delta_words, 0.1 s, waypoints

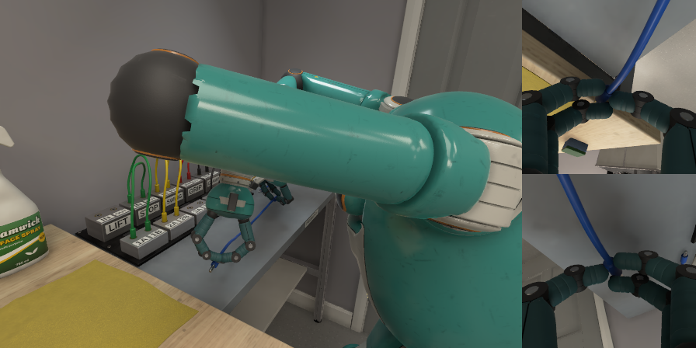R 59 350 785, 15 89 43, -66 -23 71, 1, tips 0 -9 129, 12 12 132, -12 6 128. L -68 336 457, -16 91 -38, 97 21 10, 0, tips 0 9 129, 12 -12 131, -12 -3 127. Base. Camera 1262, 1 33 94, 100 -3 0

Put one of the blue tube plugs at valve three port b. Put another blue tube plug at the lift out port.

R left 29 up 21 away 6 tipnear 3 ccw 9 tipleft 1 close 1t500511492i500484491m500501501 L right 2 up 10 tipaway 1 ccw 1 tipright 1t500491492i500516489m500492506 B500500500
